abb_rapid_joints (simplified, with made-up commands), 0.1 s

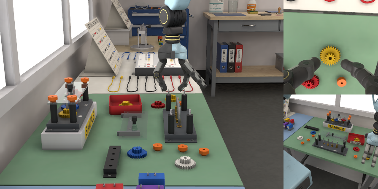R joints 6 46 -18 110 26 29 123, 644 -208 59, -1 0 -100, -96 -27 1, 41, tips 0 -33 176, 30 124 158, 0 31 178, -30 120 161. Torso joints 567. Base. Camera 284 1317 462, 29 -92 -27, -95 -30 -1
MoveAbsJ [5.8,46.1,-17.5,109.5,26.4,28.7,122.6], v10, fine, tool0;
g_MoveTo 41.4;
Set_thumb [0.0,-33.5,175.8];
Set_index [30.3,123.7,158.0];
Set_middle [0.0,31.2,177.8];
Set_ring [-30.3,120.5,160.7];
Set_torso [566.5];
Set_base [0.0,0.0,0.0];

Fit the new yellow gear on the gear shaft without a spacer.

MoveAbsJ [5.1,46.9,-17.9,109.2,26.1,28.7,122.9], v40, fine, tool0;
g_MoveTo 41.6;
Set_thumb [0.0,-33.6,175.7];
Set_index [30.3,125.1,157.3];
Set_middle [0.0,31.3,177.8];
Set_ring [-30.3,124.6,156.8];
Set_base [0.1,0.0,0.0];
